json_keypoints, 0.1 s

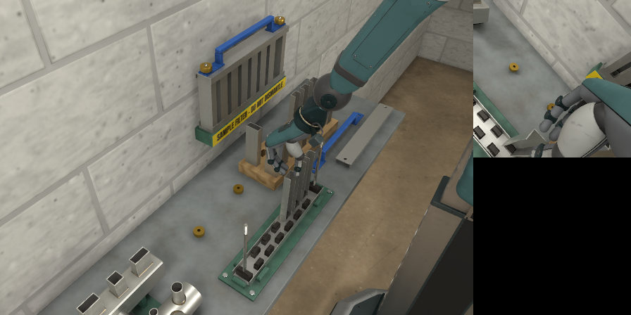R 194 -445 180, 1 20 -98, 16 -97 -19, 15, tips 15 19 124, 22 49 121, 2 49 122. Base. Camera 821 -136 844, -60 -43 -67, -59 81 0
{"arm": {"points": [192.8, -469.1, 297.3, 191.5, -428.1, 183.1, 197.3, -462.4, 176.2], "thumb": [14.7, 18.6, 124.4], "index": [22.0, 48.8, 120.8], "middle": [2.5, 49.4, 121.9]}, "base": [0.0, 0.0, 0.000]}

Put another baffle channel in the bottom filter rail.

{"arm": {"points": [181.4, -488.6, 314.8, 181.4, -452.2, 199.2, 186.0, -484.6, 193.8], "thumb": [14.7, 21.6, 124.4], "index": [21.0, 48.8, 121.7], "middle": [2.6, 49.9, 121.8]}}
